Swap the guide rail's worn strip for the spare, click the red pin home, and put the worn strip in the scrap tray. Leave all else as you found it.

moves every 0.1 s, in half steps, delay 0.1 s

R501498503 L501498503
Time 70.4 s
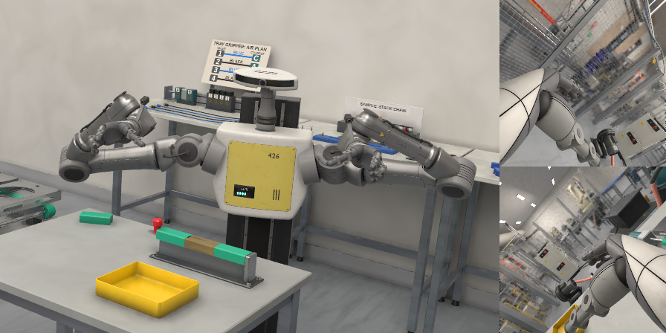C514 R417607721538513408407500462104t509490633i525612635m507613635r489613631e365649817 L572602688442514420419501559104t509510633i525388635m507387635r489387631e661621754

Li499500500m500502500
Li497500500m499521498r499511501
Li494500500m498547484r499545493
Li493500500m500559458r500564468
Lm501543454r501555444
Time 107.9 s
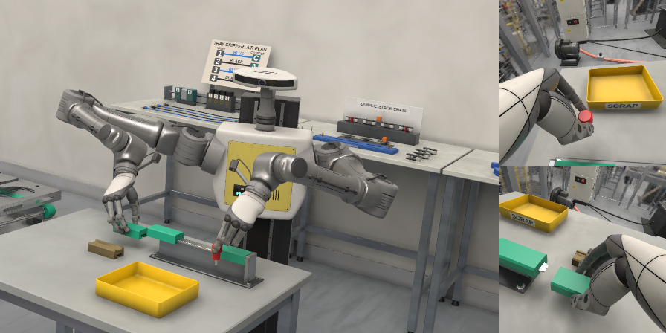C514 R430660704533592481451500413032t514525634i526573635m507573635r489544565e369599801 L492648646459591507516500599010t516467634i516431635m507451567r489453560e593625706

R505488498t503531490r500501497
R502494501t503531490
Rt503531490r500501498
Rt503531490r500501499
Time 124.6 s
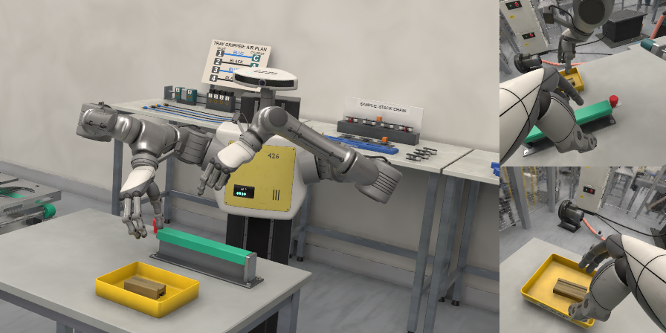C514 R452638640534592482454499411064t512511633i525591635m507591635r489543571e397599745 L482627697464591520549500587038t512487634i516412635m507453580r489457571e594615706

done
